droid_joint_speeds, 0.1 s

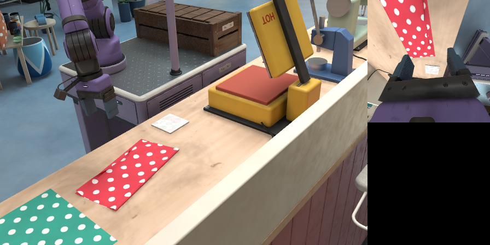R joints -39 34 17 101 -6 40 47, 608 440 171, -2 14 -99, 19 -97 -14, 76. Camera 1122 1282 680, -61 -61 -51, -68 73 -7

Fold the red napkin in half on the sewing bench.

done
